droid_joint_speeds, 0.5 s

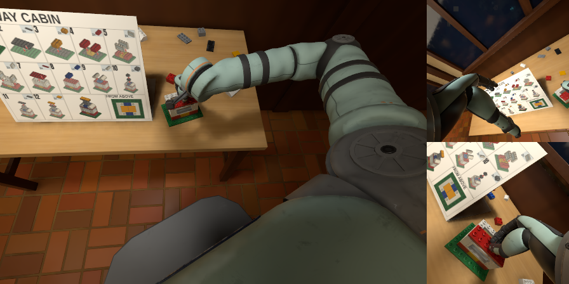R joints 64 61 -68 122 59 -92 114, 501 -178 796, 1 1 -100, 100 -9 1, 0, tips 13 33 104, 17 45 105, 4 47 105. L joints 150 49 -94 100 131 -95 109, 468 3 1179, 0 0 -100, -100 0 0, 81, tips 13 10 103, 18 -89 104, 3 -90 105. Torso joints 181. Base. Head -30 55. Camera 157 -37 1276, 32 -29 -90, -49 -87 10

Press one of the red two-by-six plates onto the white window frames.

[-0.02, -0.02, -0.01, -0.03, -0.04, 0.03, -0.02, 0.94, -0.001, -0.022, 0.010, 0.002, 0.018, 0.006, 0.000, 0.003, 0.004, -0.01, 0.00, 0.00, -0.01, 0.00, 0.00, -0.01, 0.00, 0.000, 0.000, 0.000, 0.000, 0.000, 0.000, 0.000, 0.000, 0.000, 0.000, 0.000, 0.000, 0.000, 0.00, 0.00]
